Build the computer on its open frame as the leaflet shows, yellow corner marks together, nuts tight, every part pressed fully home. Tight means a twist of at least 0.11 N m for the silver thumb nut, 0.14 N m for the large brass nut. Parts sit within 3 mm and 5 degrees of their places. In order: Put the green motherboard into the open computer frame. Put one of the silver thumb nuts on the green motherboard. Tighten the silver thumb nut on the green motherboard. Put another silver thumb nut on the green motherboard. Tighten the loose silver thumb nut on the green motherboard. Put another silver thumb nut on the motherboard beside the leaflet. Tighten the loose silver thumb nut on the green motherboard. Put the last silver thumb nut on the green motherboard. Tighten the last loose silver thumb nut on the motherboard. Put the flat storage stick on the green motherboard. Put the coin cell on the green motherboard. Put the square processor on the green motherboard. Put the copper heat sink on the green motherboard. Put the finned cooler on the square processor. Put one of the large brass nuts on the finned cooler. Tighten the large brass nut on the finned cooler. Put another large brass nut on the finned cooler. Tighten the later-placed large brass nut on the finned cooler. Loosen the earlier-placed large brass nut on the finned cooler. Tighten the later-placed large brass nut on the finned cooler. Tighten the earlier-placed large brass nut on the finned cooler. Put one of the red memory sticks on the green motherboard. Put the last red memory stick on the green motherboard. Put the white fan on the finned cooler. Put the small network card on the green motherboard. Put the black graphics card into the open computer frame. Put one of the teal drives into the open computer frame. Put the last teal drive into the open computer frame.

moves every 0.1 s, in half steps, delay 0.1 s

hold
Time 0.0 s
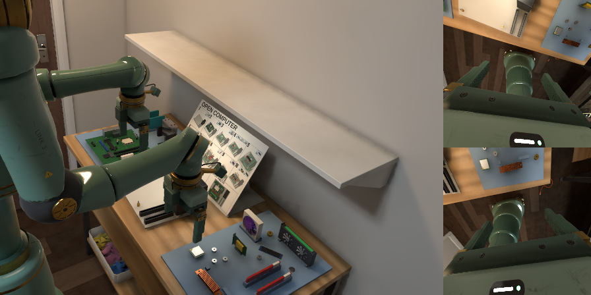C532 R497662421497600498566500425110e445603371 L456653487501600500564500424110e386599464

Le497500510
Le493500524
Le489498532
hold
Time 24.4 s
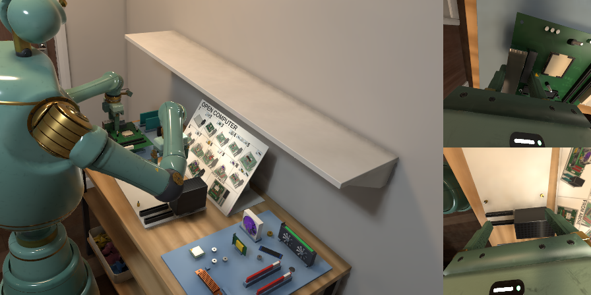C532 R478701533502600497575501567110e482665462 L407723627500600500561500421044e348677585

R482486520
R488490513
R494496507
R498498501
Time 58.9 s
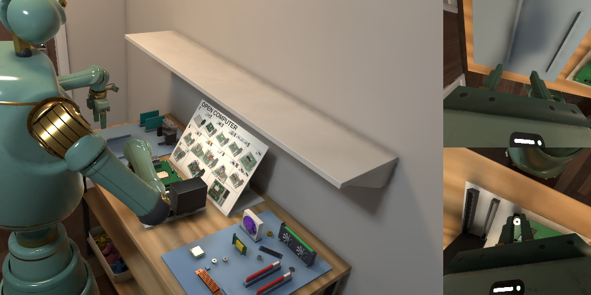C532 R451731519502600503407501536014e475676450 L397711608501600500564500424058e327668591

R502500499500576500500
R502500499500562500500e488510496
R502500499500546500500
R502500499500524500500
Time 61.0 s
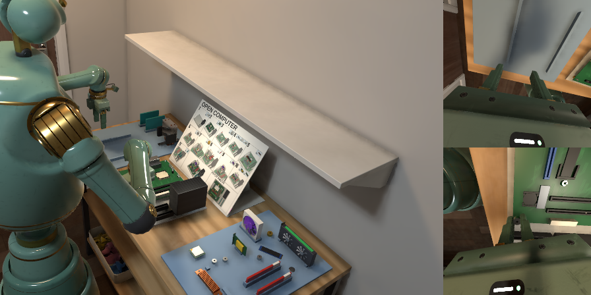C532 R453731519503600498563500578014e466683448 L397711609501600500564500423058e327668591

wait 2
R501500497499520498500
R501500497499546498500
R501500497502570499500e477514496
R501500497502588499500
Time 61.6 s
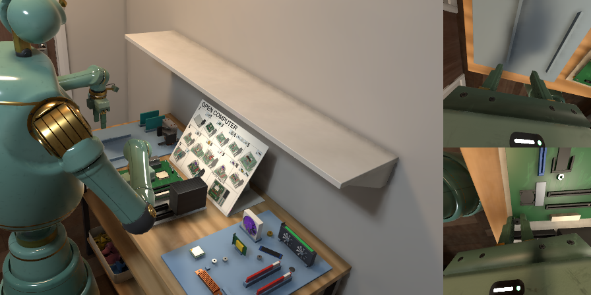C532 R453731519503600497575500566014e465684448 L397711609501600500564500424058e327668591

R501500497500598500500
R501500497500600500500
R500500500500600500500
R500500500502598499500e461518500
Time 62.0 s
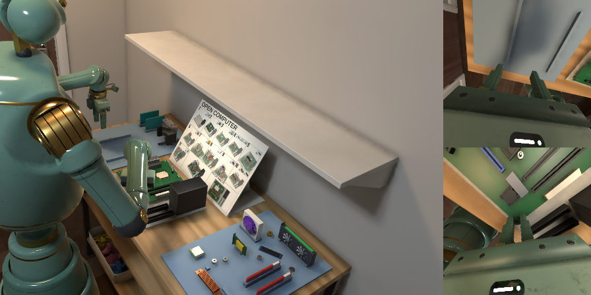C532 R453732518500600496600500500014e459687447 L397711609501600500564500424058e327668591

R499500498502580499500
R499500498500556500500
R499500498500530500500
hold
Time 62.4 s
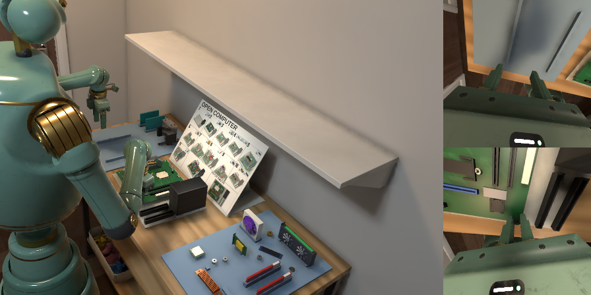C532 R453732518499600497582500443014e452690448 L397711609501600500564500424058e327668591

hold
hold
R499500498500500500500
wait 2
R499500498500520500500
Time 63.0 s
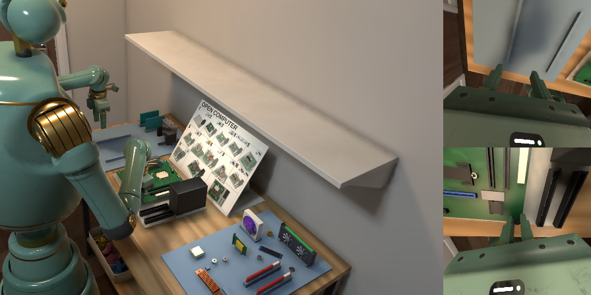C532 R453732518498600498580500440014e451690447 L397711608501600500564500424058e327668591

R499500498500546500500
R499500498500572500500
R499500498500590500500
R500500500502598499500
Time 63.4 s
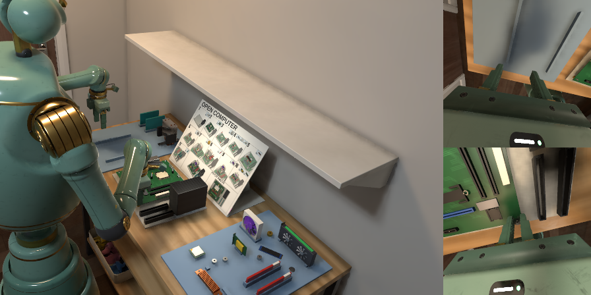C532 R452732518498600498549500413014e447692448 L397711608501600500564500424058e327668591

R500502500502600499500
R500502500502602499500
R500502500500598500500
R500502500501578502500
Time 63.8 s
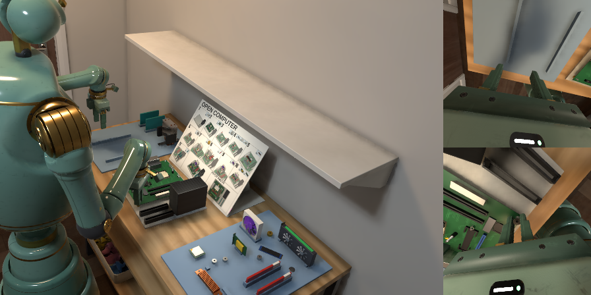C532 R451732518498600501475501403014e434694451 L397711608501600500564500423058e327668591

R500502500502556499500
R500502500500532500500e486500503
hold
hold
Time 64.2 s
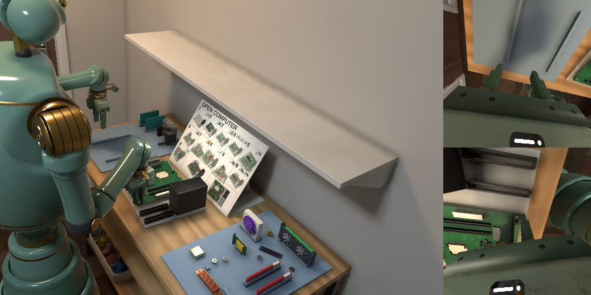C532 R451732518498600502442501418014e425695454 L397711608501600500564500424058e327668591

hold
hold
R500502500500498500514
R500502500500498500510
hold
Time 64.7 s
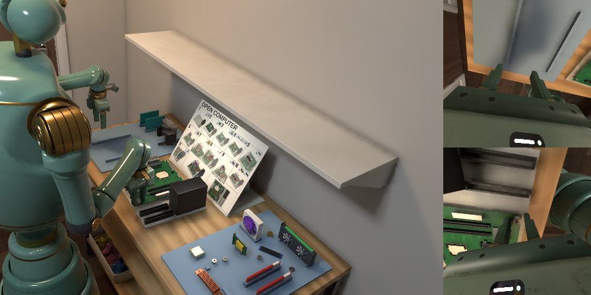C532 R451732518498600502443500418027e426695454 L397711608501600500564500424058e327668591

R500498500
hold
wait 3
R500498500500480500500e496500500
R500498500500456500500
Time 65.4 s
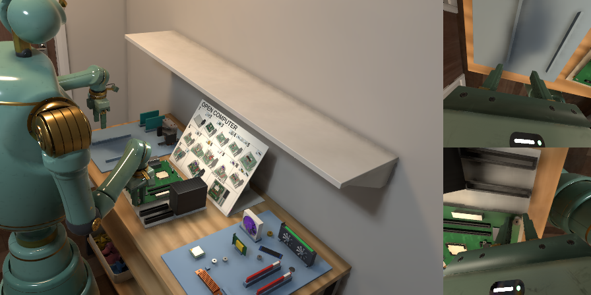C532 R451732518498600502445500417024e426695453 L397711608501600500564500424058e327668591

R500500500500432500500
R502500499500414500500
R499500498500406500500e570494476
R499498498500404500500
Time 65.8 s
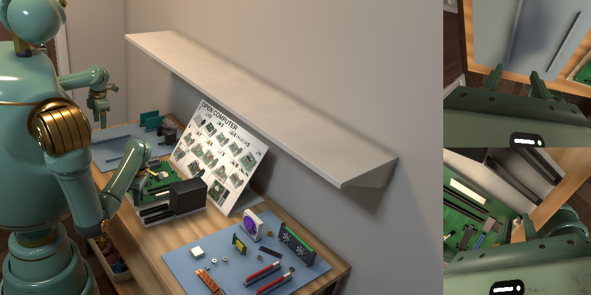C532 R452732518498600501497501400024e432694451 L397711608501600500564500424058e327668591

R501498497498404501500
R500500500498404501500
R500500500498404501500
R500498500499406503500
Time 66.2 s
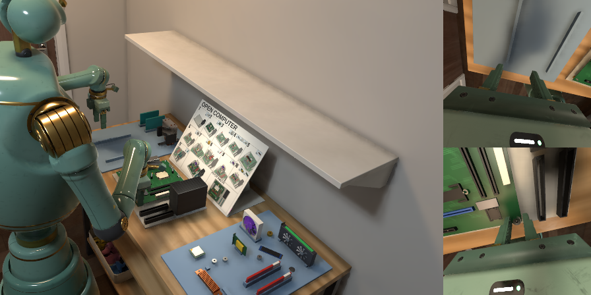C532 R453732518499600498565499424024e446692448 L397711608501600500564500424058e327668591

R500498500499404503500
R500500500500404500500
R500500500500404500500
R500498500498404501500
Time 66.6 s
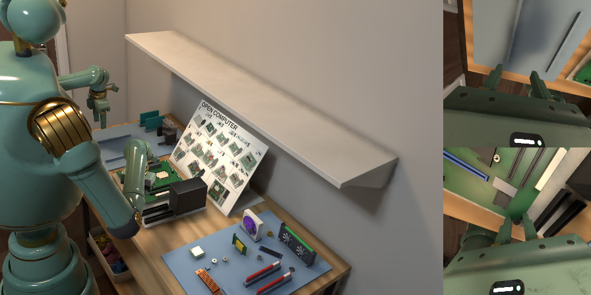C532 R453732518501600497599499487024e456689447 L397711608501600500564500423058e327668591

R500498500498404501500
R500498500500404500500
R500498500500404500500
R500498500500404500500
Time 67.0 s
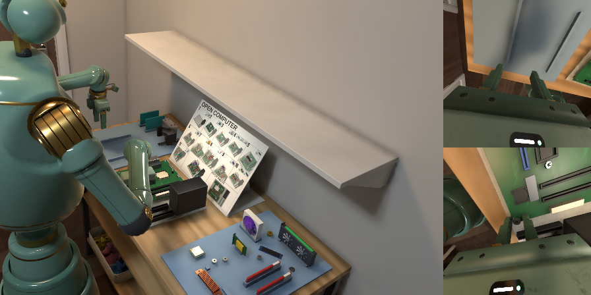C532 R453731519503600497582499557024e463685448 L397711608501600500564500423058e327668591

R498500501498404501500e516490502
R499500498498404501500
R499498498500406500500
R500498500500404500500
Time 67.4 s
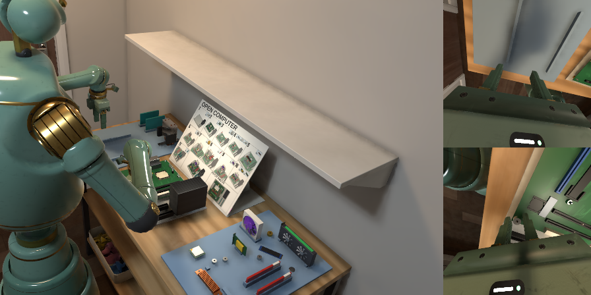C532 R453731520504600499522500597024e467682448 L397711608501600500564500424058e327668591

R498498501500404500500
R499498498500404500500e512490502
R501498497500404500500
R499500498498404501500
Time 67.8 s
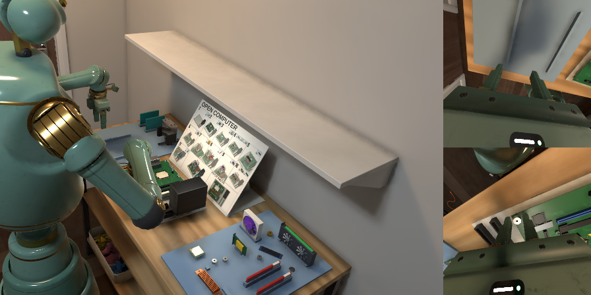C532 R452731520504600502451500587024e471679449 L397711608501600500564500423058e327668591

R500500500500404500500
R501498502500404500500
R500498500500404500500e510492504
R500500500500408500500
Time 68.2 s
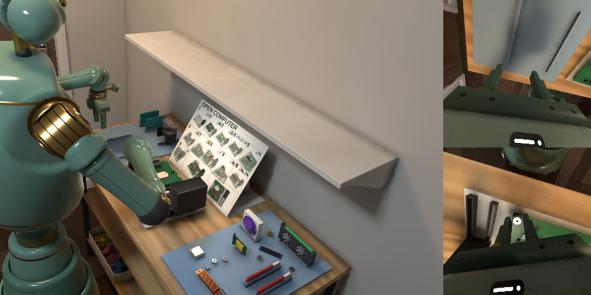C532 R451731520502600504405501532024e475676450 L397711608501600500564500424058e327668591

R500500500500424500500
R500498500500446500500
R499498498500472500500
hold
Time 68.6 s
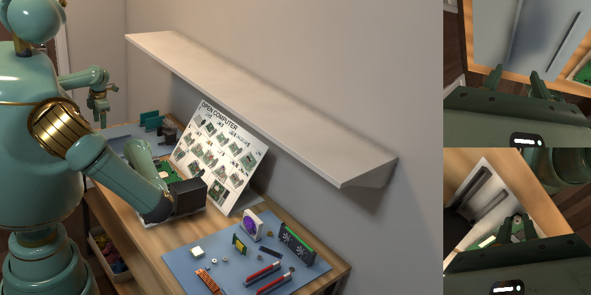C532 R451731519500600504402501482024e477675451 L397711608501600500564500423058e327668591

hold
hold
R500500500500500500476
hold
hold
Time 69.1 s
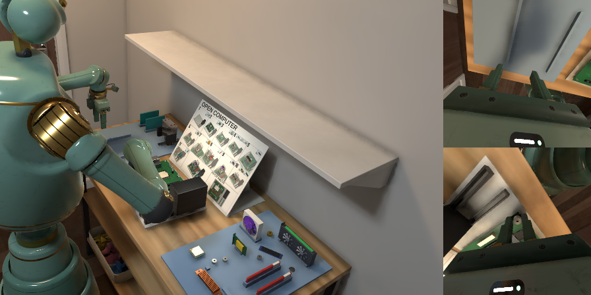C532 R451731519500600504402501480014e477674451 L397711608501600500564500424058e327668591

hold
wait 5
R500500500500518500500
R500500500500536500500
R500500500500556500500e488510498
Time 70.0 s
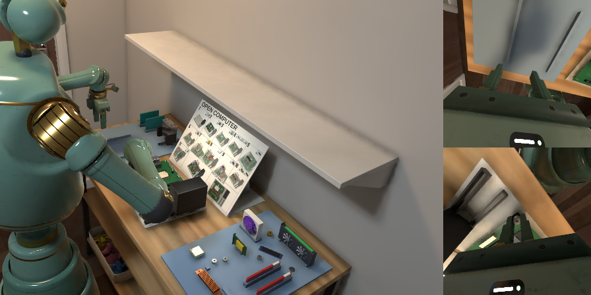C532 R451731519501600504401501490014e477674451 L397711608501600500564500423058e327668591

R500500500500572500500
R500500500500580500500
R500500500502580499500
R500500500502578499500
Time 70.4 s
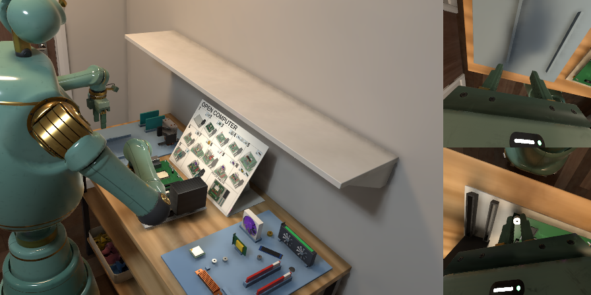C532 R451731519502600503410501543014e475676450 L397711608501600500564500424058e327668591

R500500500500576500500e486512497
R500500500500562500500
R500500500500546500500
R500500500500524500500
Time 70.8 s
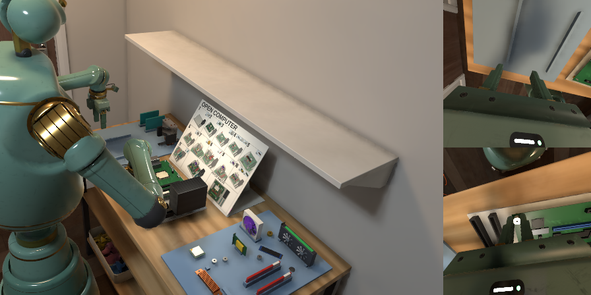C532 R452731520504600502442501582014e472678449 L397711608501600500564500424058e327668591

hold
hold
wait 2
R500500500502518499500
R500500500502538499500
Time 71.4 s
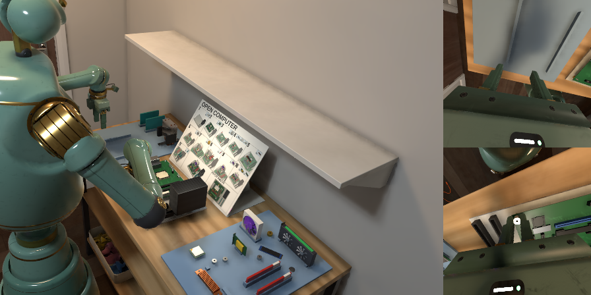C532 R452731520504600501448501585014e472679449 L397711608501600500564500423058e327668591

R500500500500556500500
R500500500500570500500
R500500500500578500500e481514497
R500500500500580500500
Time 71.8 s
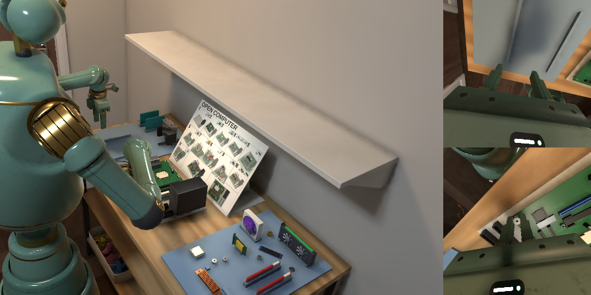C532 R452731520504600500486500599014e471680449 L397711608501600500564500424058e327668591

R500500500502580499500
R500502500502576499500
R500502500500562500500
R502502499500546500500
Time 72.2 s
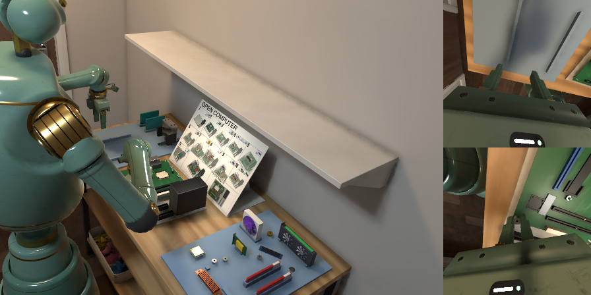C532 R453731520504600498545500590014e467682448 L397711608501600500564500424058e327668591

R502502499500524500500
hold
hold
R502502499502500499500
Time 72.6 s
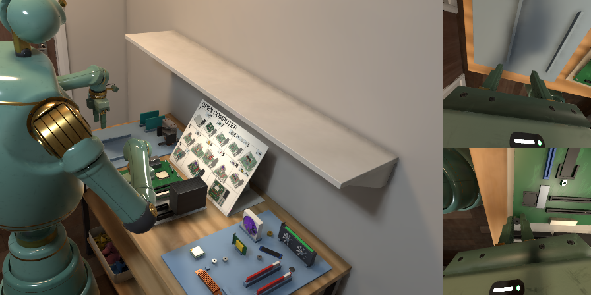C532 R453731519503600497563500578014e466683448 L397711608501600500564500424058e327668591

hold
hold
R502502499500520500500
R500502500500544500500e484510498
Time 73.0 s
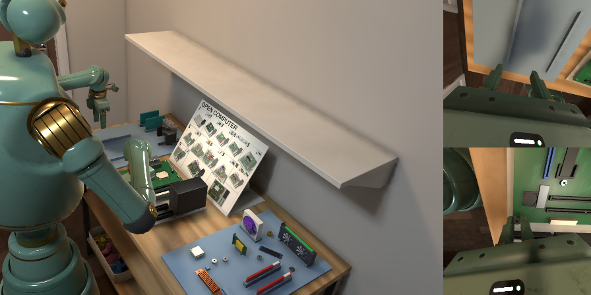C532 R453731519503600498565500576014e466683448 L397711608501600500564500424058e327668591

R500502500500570500500
R500502500500590500500
R500502500502598499500
R500502500502600499500e466518496
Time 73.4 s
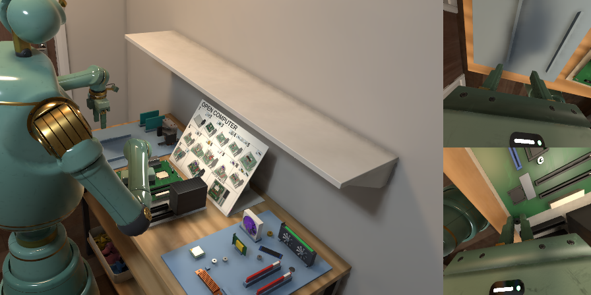C532 R453731519501600496596500529014e462685448 L397711608501600500564500423058e327668591

R500502500502600499500
R500502500502596499500
R500502500502580499500
R500502500500558500500
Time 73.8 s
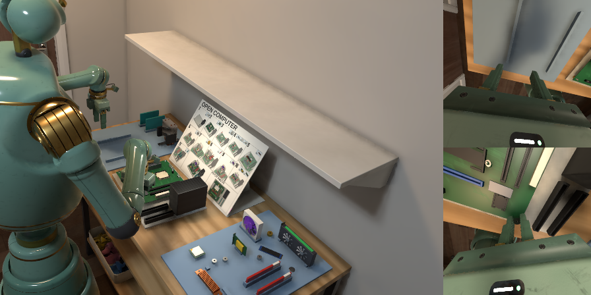C532 R453731518499600497590499457014e455689448 L397711608501600500564500424058e327668591

R500502500500530500500
hold
hold
hold
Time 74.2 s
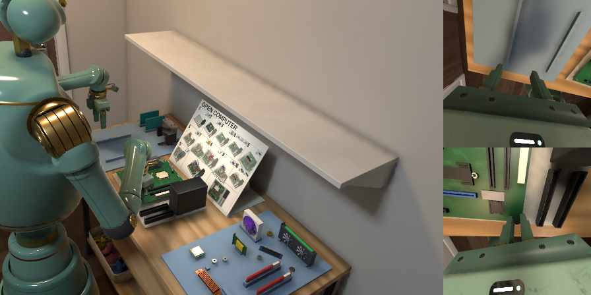C532 R453731518499600497580499440014e452690448 L397711608501600500564500423058e327668591

hold
R500502500502520499500
R500502500502546499500
R500502500500570500500
R500502500500590500500
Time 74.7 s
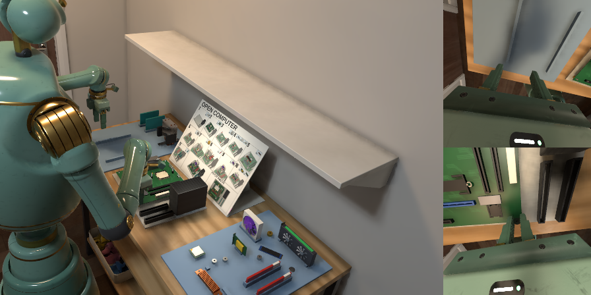C532 R452731518498600498563500423014e450691448 L397711608501600500564500424058e327668591

R500502500502598499500
R500502500502600499500
R500502500502600499500
R500502500502598499500
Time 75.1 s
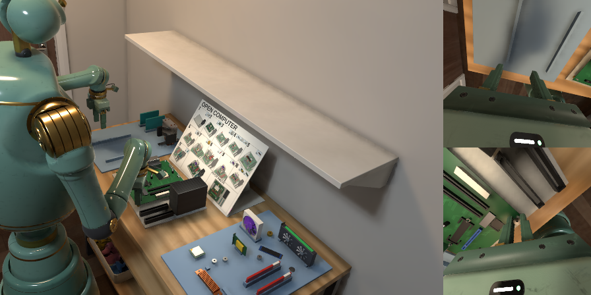C532 R452731518497600500494500400014e438694450 L397711608501600500564500424058e327668591

R500502500502580499500
R500502500501556502500
R500502500501530502500e488500503
hold
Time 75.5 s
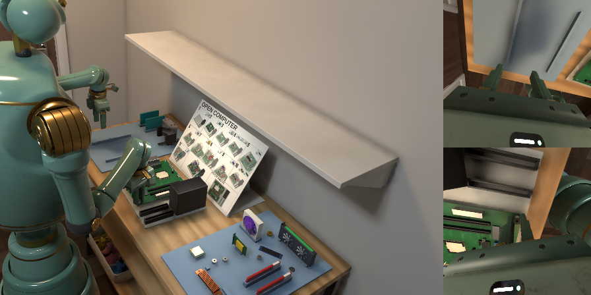C532 R451731518498600502444500417014e426694454 L397711608501600500564500424058e327668591

hold
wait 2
R500502500500498500514
R500502500500498500510
hold
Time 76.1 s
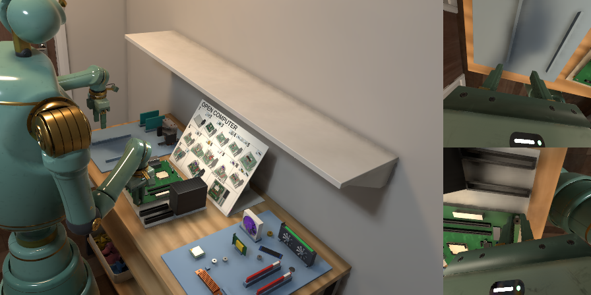C532 R451731518498600502443500418021e426694454 L397711608501600500564500424058e327668591

hold
hold
hold
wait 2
R500498500500478500500e496500500
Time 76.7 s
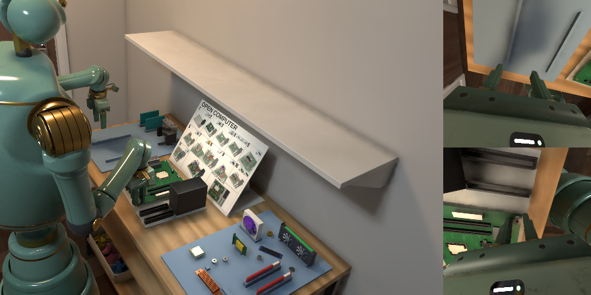C532 R451732518498600502443500418024e426694453 L397711608501600500564500423058e327668591

R500498500500452500500
R500500500500426500500
R502500499499406498500e566498476
R499498498500398500500
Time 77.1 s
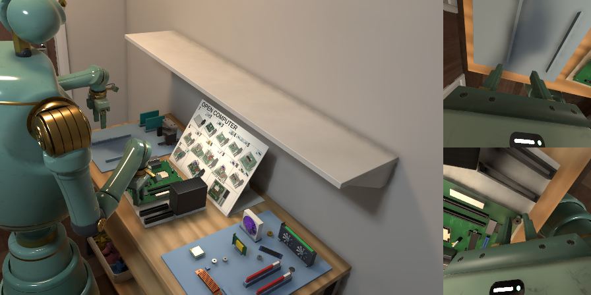C532 R452732518498600501483500401024e430694452 L397711608501600500564500424058e327668591

R499498498498396501500e572488482
R500500500498396501500
R500500500498396501500
R500500500499394503500
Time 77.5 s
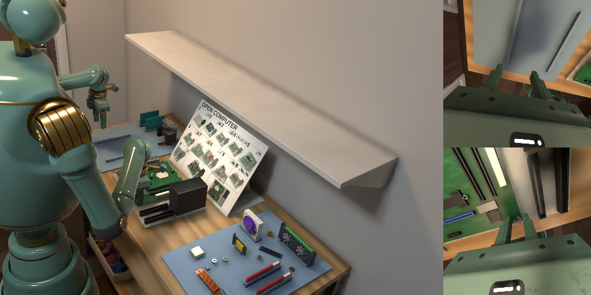C532 R453731518499600498559499419024e445692448 L397711608501600500564500423058e327668591

R500498500499394503500
R499498498500396500500
R498500501500396500500
R500500500498396501500
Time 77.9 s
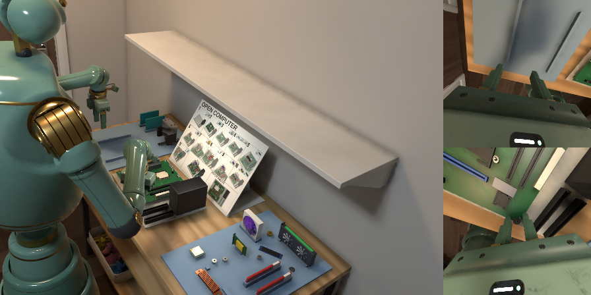C532 R453731518501600497599499486024e456688447 L397711608501600500564500423058e327668591

R500500500498394501500
R499500498498394501500e524488501
R497500499500396500500
R498498501500396500500
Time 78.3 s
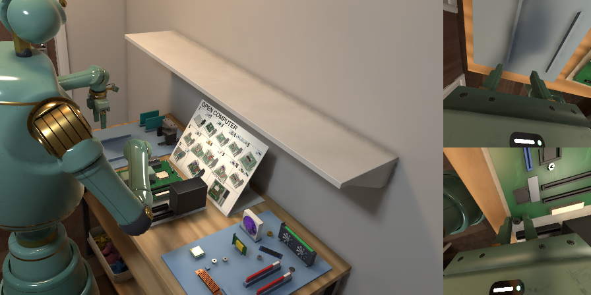C532 R453732519503600497579499562024e463685448 L397711608501600500564500424058e327668591

R500498500498396501500
R502500499498396501500
R502500499500394500500e516488502
R499498498500394500500
